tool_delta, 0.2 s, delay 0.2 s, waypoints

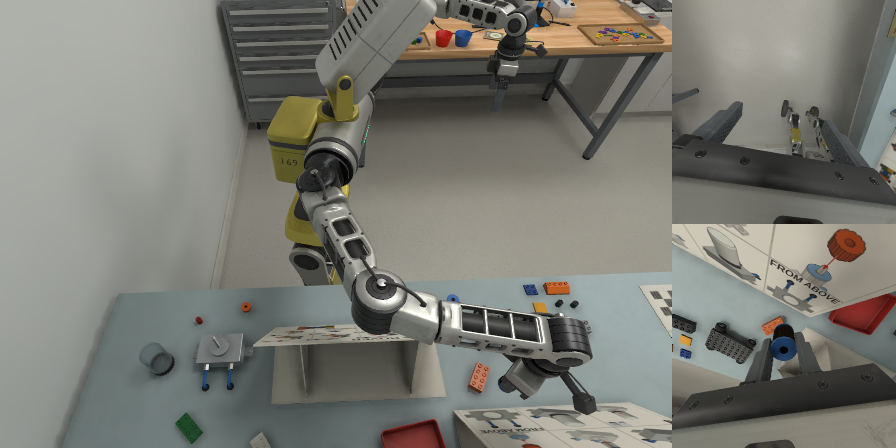R 341 764 226, -2 100 3, -73 1 -69, 30. L 462 614 988, 0 100 0, -22 0 -98, 110. Base. Camera 958, -1 77 63, 100 1 0

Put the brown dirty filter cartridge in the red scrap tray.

R469592509499504501488 L499499501
